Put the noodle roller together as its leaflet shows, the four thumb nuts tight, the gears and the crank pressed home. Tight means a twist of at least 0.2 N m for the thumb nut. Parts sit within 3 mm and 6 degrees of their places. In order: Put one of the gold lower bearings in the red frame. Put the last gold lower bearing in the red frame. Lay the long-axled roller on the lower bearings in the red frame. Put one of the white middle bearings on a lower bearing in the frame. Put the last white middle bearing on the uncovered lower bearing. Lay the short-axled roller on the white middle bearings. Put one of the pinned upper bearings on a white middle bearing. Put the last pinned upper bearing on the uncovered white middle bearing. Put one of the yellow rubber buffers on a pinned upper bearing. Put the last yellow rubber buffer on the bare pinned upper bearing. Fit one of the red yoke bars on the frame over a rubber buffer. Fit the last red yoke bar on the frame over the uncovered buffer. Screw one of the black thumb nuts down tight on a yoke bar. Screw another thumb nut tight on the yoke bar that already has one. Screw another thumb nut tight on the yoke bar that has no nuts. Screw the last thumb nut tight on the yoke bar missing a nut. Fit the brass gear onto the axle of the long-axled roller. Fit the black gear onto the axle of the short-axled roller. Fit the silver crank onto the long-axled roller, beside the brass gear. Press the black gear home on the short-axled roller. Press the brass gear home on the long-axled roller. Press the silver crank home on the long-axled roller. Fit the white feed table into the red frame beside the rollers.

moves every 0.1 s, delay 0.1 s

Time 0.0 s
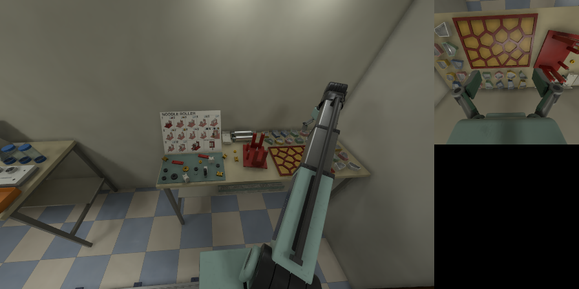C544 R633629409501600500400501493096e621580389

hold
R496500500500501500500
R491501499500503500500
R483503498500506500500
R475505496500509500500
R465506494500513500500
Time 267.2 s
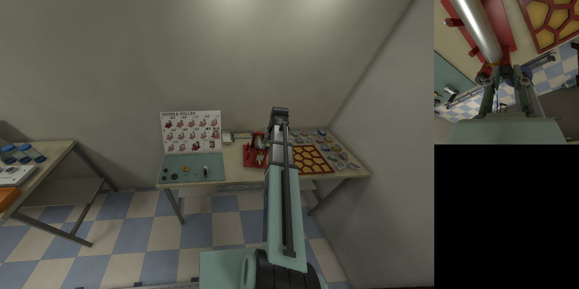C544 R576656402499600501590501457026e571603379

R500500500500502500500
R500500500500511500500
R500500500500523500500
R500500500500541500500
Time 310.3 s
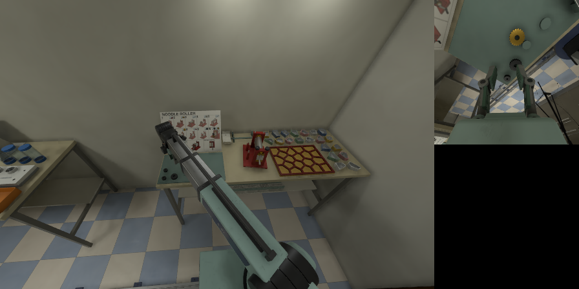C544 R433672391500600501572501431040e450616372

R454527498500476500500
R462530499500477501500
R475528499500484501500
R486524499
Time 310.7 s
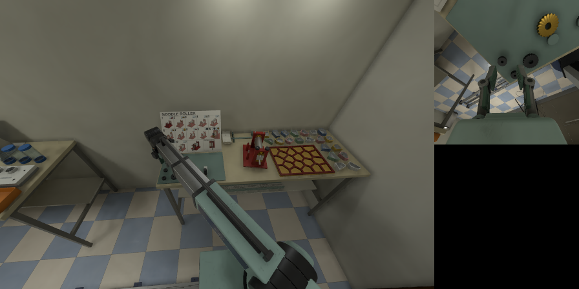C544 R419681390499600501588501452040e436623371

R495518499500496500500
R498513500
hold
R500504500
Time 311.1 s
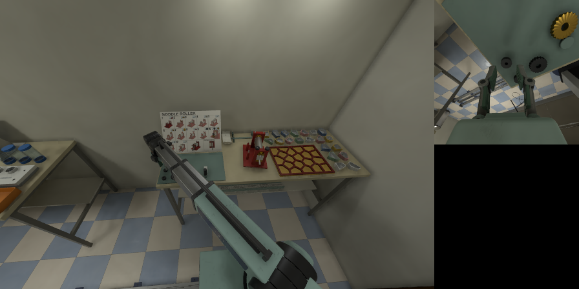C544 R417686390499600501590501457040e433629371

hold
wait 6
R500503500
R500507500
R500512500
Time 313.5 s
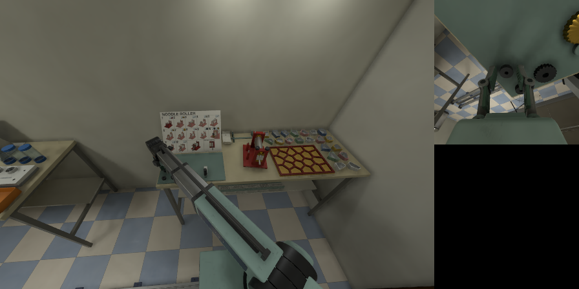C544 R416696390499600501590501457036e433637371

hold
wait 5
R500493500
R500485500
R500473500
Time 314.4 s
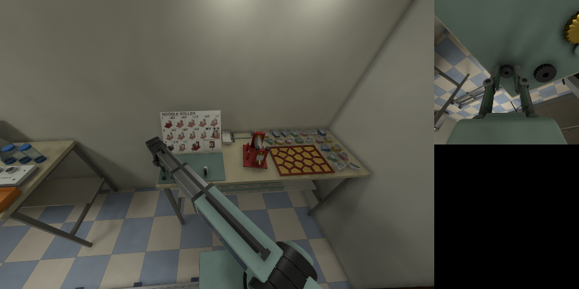C544 R416695390499600501590501457025e433636371

R501464501
R509456503
R519452507
R531451511
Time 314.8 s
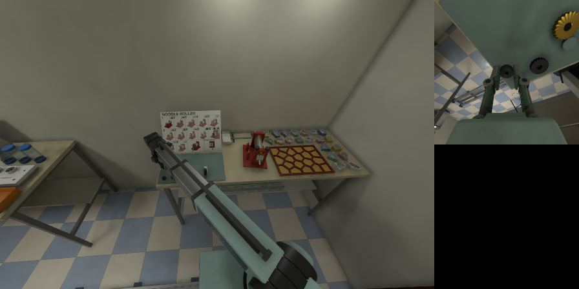C544 R417686390499600501590501457025e433628371

R538451514500499500500
R542452516
R544453517
R548458518500499500500
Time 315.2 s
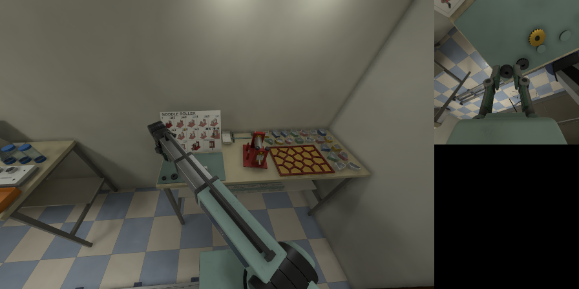C544 R427670394499600501591501458025e443615374

R552465519
R556475519499499500500
R559482519500498500500
R561487520
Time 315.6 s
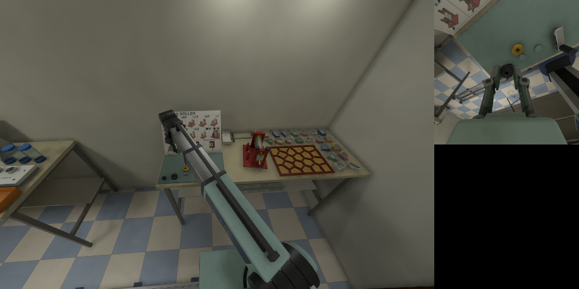C544 R443658400498600501591502458025e456605379

R561489521
R561489522500499499500
R561489523
R561489523500499499500
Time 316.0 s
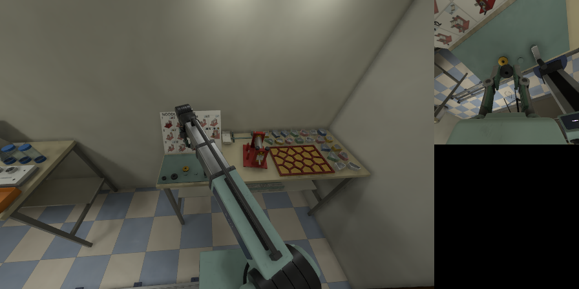C544 R461654406498600501592502460025e473602384

R561490523
R561490523500499500500
R561491523500499500500
R561491523
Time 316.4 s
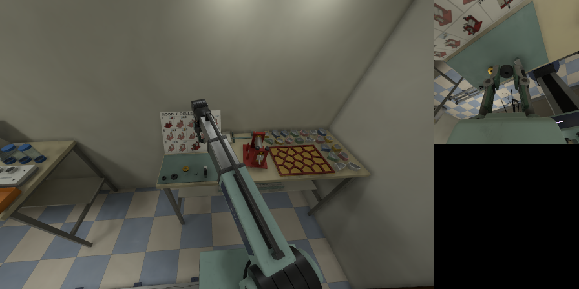C544 R483651414499600500592502461025e493598392

R561491523500498499500
R561492523
R561494523
R562497523500499500500
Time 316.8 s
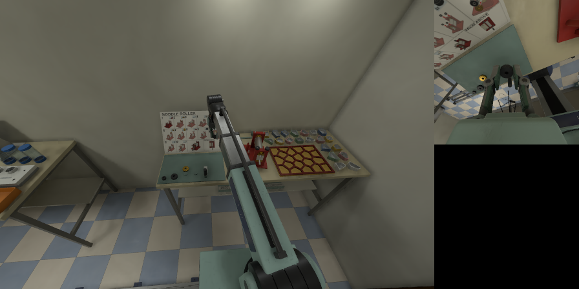C544 R499648421499600500593501462025e505596397

R563500523500499500500
R564501522
R564501521501499499500
R564501521501498499500
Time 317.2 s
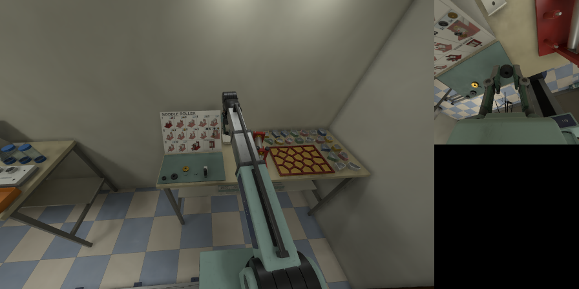C544 R521648429498600500593502463025e526596406

R564500521
R564501521
R564502522500499500500
R564501521
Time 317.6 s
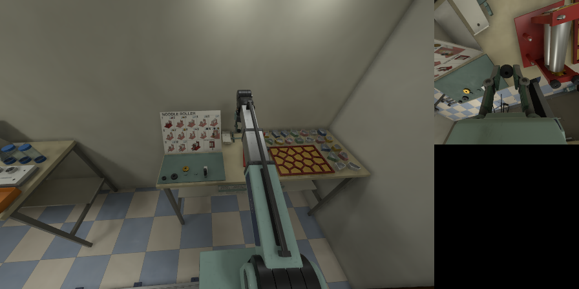C544 R541648435499600501594501465025e543596412

R562500521500499500500
R553500517
R542501514500499499500
R529504510
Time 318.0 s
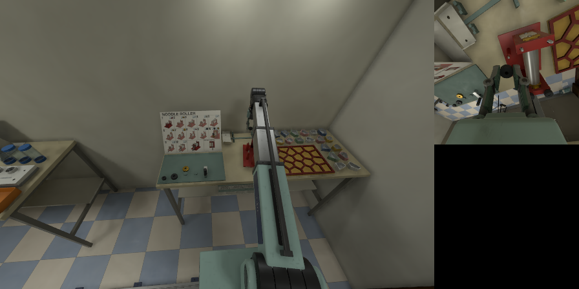C544 R558648441498600501594502466025e556596417

R519506507
R512508505
R507509503
R503509502
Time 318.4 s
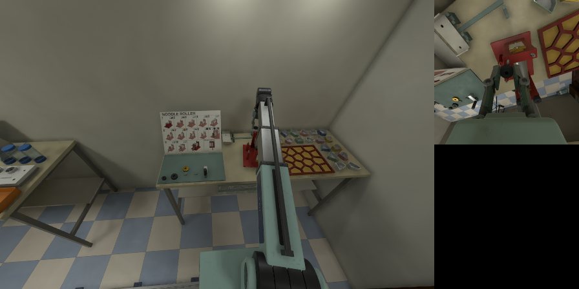C544 R566650444499600501594501466025e562597420

R501508501
hold
hold
hold
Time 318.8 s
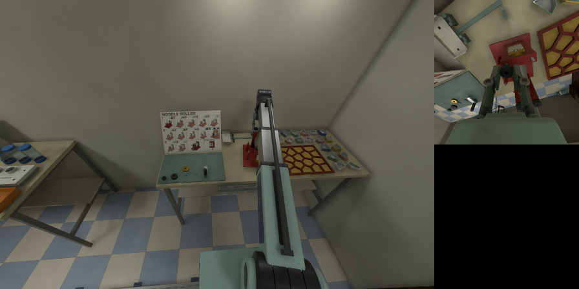C544 R567652444499600501594501466025e563599420

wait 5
R500501500
hold
R500502500
R501503500
hold
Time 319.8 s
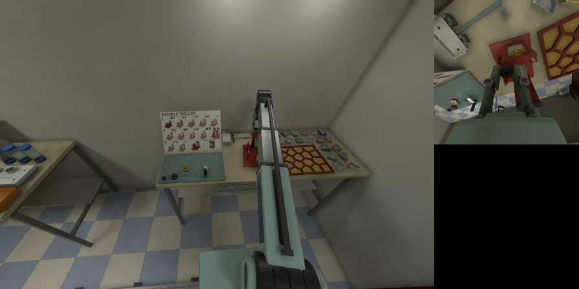C544 R567653444499600501594501466025e563600420

R501503500
R500502500
R500502500
R500502500
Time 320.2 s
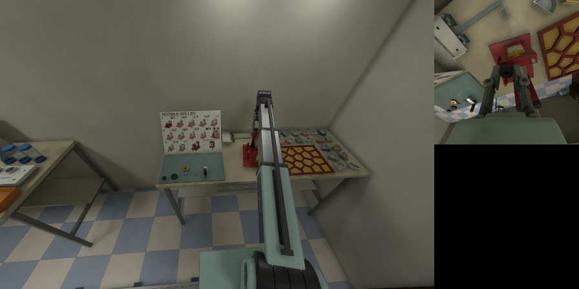C544 R567654444499600501594501466025e563600420

R500502499
R500503499
R500504499
hold
R501503499
R501503499
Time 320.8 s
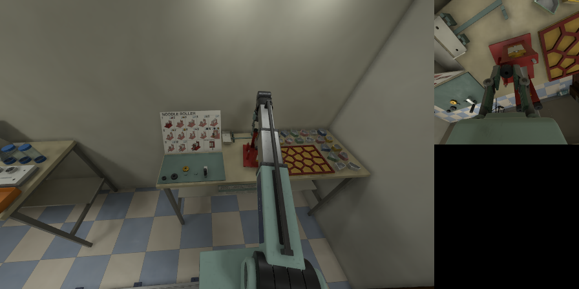C544 R567655444499600501594501466025e563601420

R501504500
hold
R500503500
hold
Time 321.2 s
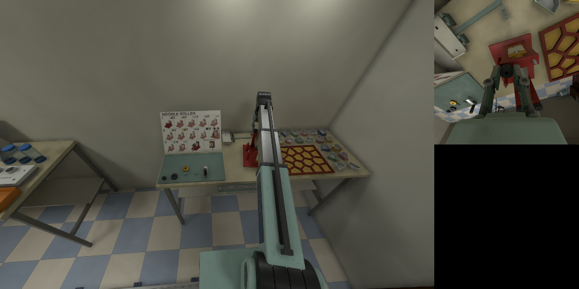C544 R567655444499600501594501466025e563602420

R501502500
hold
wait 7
R500502500500510500500
R500502500500522500500
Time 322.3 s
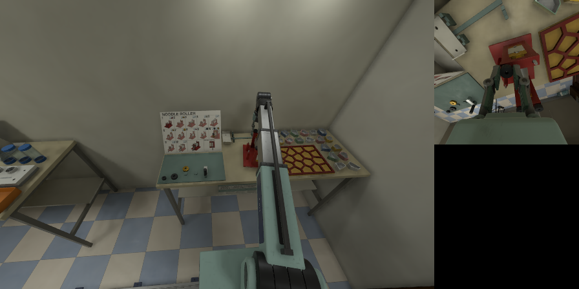C544 R567656444499600501594501466025e563602420

R500502500500539500500
R500502500500553500500
R501501500500562500500
R501501500500566500500
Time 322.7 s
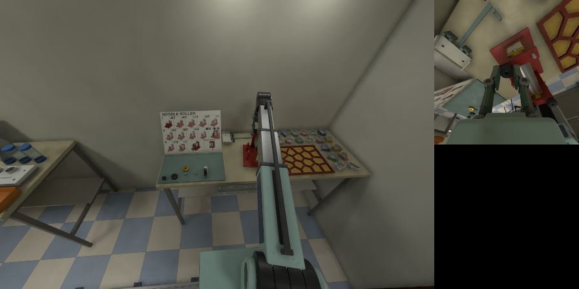C544 R566656444499600501573502432025e563602420

R501501500500568500500
R501501500500569500500
R500502500500569500500
R500502500500569500500
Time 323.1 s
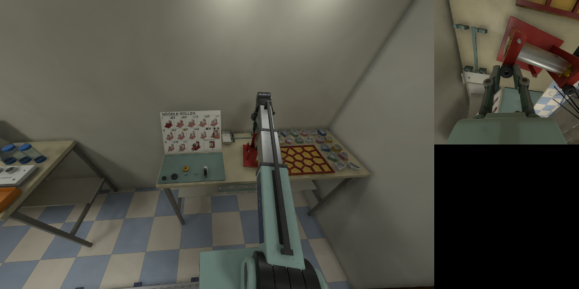C544 R566656444500600502520502402025e563602420

R500502500500568500500
R501502499500568500500
R501501499500568500500
R501501499500569500500
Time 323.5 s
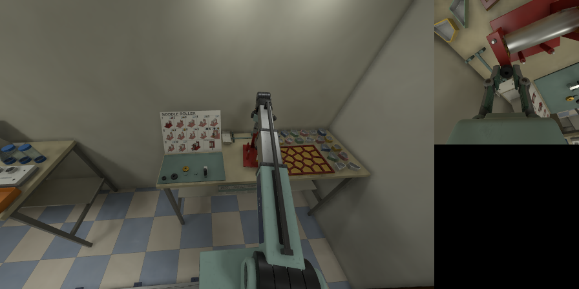C544 R566656445501600501450502414025e563602420

R501501499500569500500
R500501499500569500500
R500501499500569500500
R500501499500569500500
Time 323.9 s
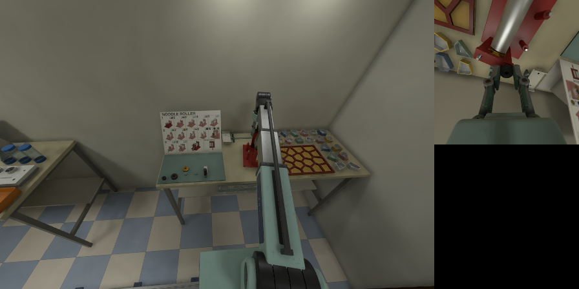C544 R566656445502600500402502478025e563602420

R500501499500569500500
R500501499500568500500
R500501499500568501500
R500501499500568501500
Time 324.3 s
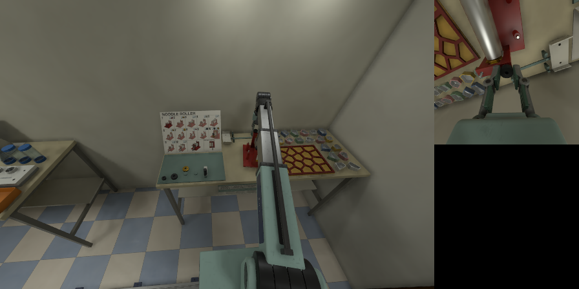C544 R566656445502600499413502549025e563602420

R500501499500569500500
R500501499501569500500
R500501499501568500500
R500501499501568500500
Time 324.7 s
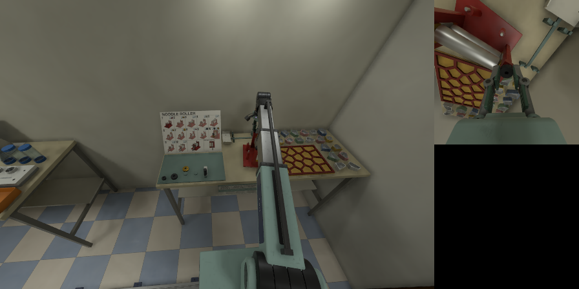C544 R566656445501600499468502595025e563602420

R500501499501568500500
R500501499501568500500
R500501499500568500500
R500501499500568500500
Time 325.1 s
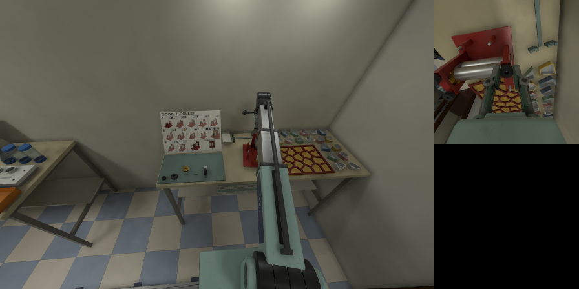C544 R567656445500600499539501592025e563602420

R500501500500568500500
R500501500500566500500
R500501500500558500500
R500501500500546500500
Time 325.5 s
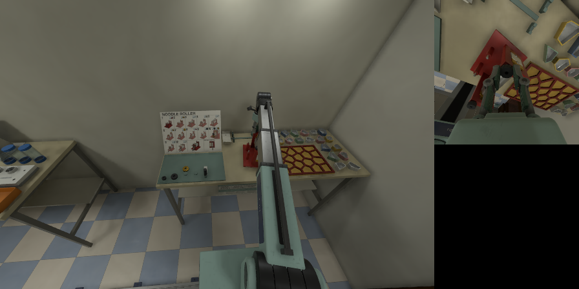C544 R567656445499600499586501551025e563603420

R500501500500530500500
hold
hold
hold
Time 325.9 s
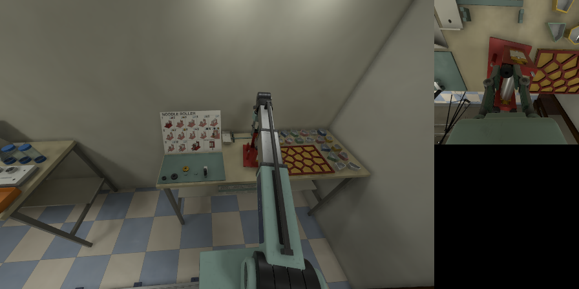C544 R567656445499600500599501513025e563603420

hold
hold
R500501500500500500515
R500501500500500500510
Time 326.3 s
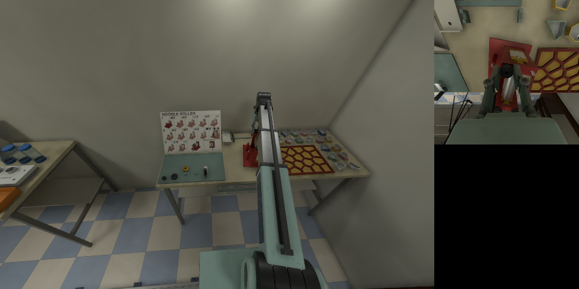C544 R567656445498600500599502511025e563603420

hold
hold
R500500500500494500500
R500500500500483500500
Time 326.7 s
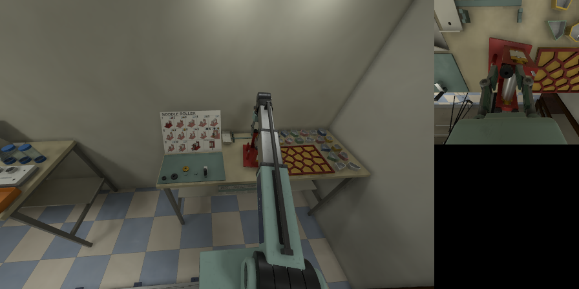C544 R567656445498600500599502511035e563603420

R500500500500468500500
R500500500500451500500
R500500500500439500500
R500500500500432500500
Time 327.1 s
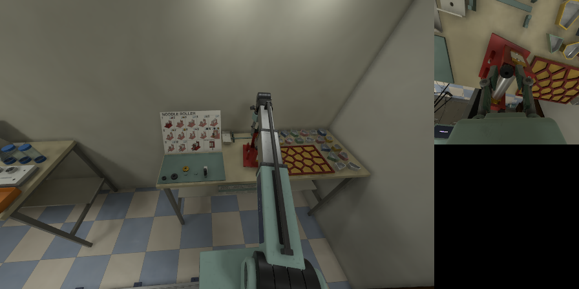C544 R567656445499600499585501552035e563603420

R500500500500429500500
R500500500500428500500
R500500500500427500500
R500500500500427500500
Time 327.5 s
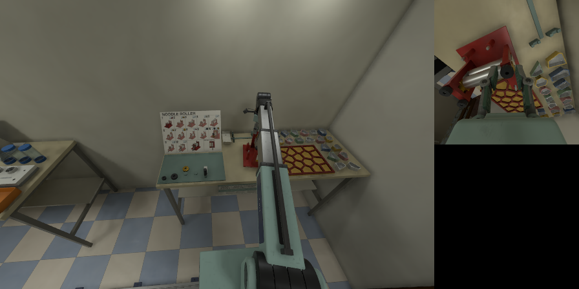C544 R566656445500600499535501594035e563603420

R500500500500428500500
R500500500500428500500
R500500500500428500500
R500500500500428500500
